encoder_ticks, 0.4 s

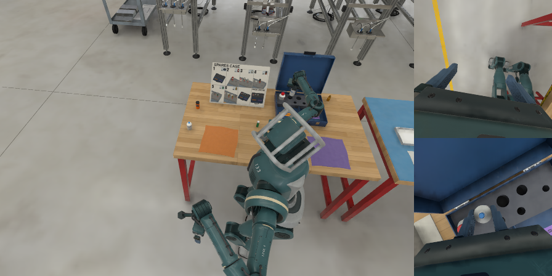R joints 94 128 -90 64 73 -71 33, -17 -851 111, -4 -42 -91, -100 9 0, 34. L joints 14 101 8 130 113 -99 41, 289 352 216, 0 0 -100, 0 -100 0, 110. Torso joints 329. Base. Camera 166 657 1272, 20 -59 -79, -95 -32 0
3117,3501,1022,2774,2881,1245,2427,34,2203,3203,2135,3527,3329,926,2516,110,329,0,0,2048

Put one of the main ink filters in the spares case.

3144,3503,970,2774,2876,1281,2436,29,2203,3203,2134,3527,3328,926,2516,110,329,0,0,2048
